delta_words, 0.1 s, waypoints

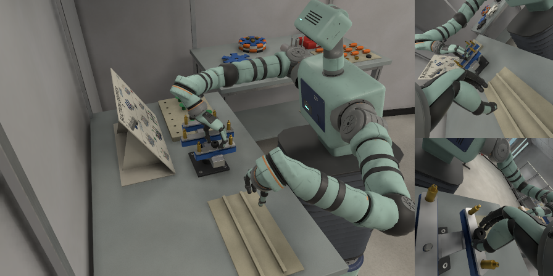R 6 621 836, 0 100 0, 85 0 -53, 32, tips 13 17 104, 18 61 106, 3 62 105. L 110 611 584, -1 100 0, 31 0 -95, 36, tips 13 -15 104, 18 -64 105, 3 -63 105. Base. Camera 750, -2 58 81, 100 3 0

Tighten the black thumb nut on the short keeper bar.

R up 1 tipaway 0 close 10t500505500i499494499m500496500 L up 1 away 1 close 1t500500500 B500499500
